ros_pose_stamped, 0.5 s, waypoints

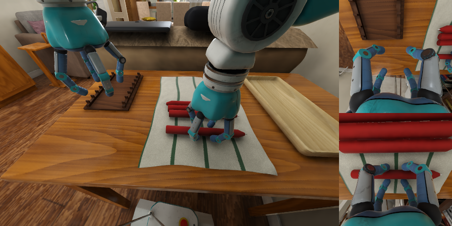R 334 -39 758, 0 0 -100, -63 -78 0, 38, tips 0 -25 123, 27 0 123, 0 26 123, -26 0 123. L 353 201 848, 0 0 -100, 78 -63 0, 63, tips 0 38 123, 38 0 123, 0 -38 123, -38 0 123. Base. Head 10 45. Camera 158 14 980, 70 12 -71, 17 -98 0
right_pose: {position: {x: 0.3339, y: -0.0394, z: 0.7578}, orientation: {x: 0.943, y: -0.334, z: -0.001, w: 0.000}}
right_gripper: {position: 0.0383}
right_thumb: {thumb_x: 0.0000, thumb_y: -0.0253, thumb_z: 0.1231}
right_index: {index_x: 0.0266, index_y: 0.0000, index_z: 0.1228}
right_middle: {middle_x: 0.0000, middle_y: 0.0264, middle_z: 0.1228}
right_ring: {ring_x: -0.0259, ring_y: 0.0000, ring_z: 0.1233}
left_pose: {position: {x: 0.3533, y: 0.2011, z: 0.8476}, orientation: {x: -0.903, y: -0.430, z: 0.001, w: 0.001}}
left_gripper: {position: 0.0634}
left_thumb: {thumb_x: 0.0000, thumb_y: 0.0383, thumb_z: 0.1232}
left_index: {index_x: 0.0379, index_y: 0.0000, index_z: 0.1229}
left_middle: {middle_x: 0.0000, middle_y: -0.0385, middle_z: 0.1229}
left_ring: {ring_x: -0.0380, ring_y: 0.0000, ring_z: 0.1229}
base: {forward: 0.0000, left: 0.0000, turn_left: 0.000}
head: {pan: 0.175, tilt: 0.784}

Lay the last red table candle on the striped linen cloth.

right_pose: {position: {x: 0.3332, y: -0.0387, z: 0.7567}, orientation: {x: 0.941, y: -0.339, z: -0.002, w: 0.001}}
right_gripper: {position: 0.0139}
right_thumb: {thumb_x: 0.0000, thumb_y: -0.0148, thumb_z: 0.1196}
right_index: {index_x: 0.0090, index_y: 0.0000, index_z: 0.1175}
right_middle: {middle_x: 0.0000, middle_y: 0.0087, middle_z: 0.1176}
right_ring: {ring_x: -0.0113, ring_y: 0.0000, ring_z: 0.1180}
left_pose: {position: {x: 0.3538, y: 0.2006, z: 0.8474}, orientation: {x: -0.903, y: -0.430, z: 0.005, w: 0.003}}
left_gripper: {position: 0.0638}
left_thumb: {thumb_x: 0.0000, thumb_y: 0.0384, thumb_z: 0.1232}
left_index: {index_x: 0.0383, index_y: 0.0000, index_z: 0.1230}
left_middle: {middle_x: 0.0000, middle_y: -0.0388, middle_z: 0.1230}
left_ring: {ring_x: -0.0383, ring_y: 0.0000, ring_z: 0.1229}
base: {forward: -0.0002, left: 0.0000, turn_left: 0.000}
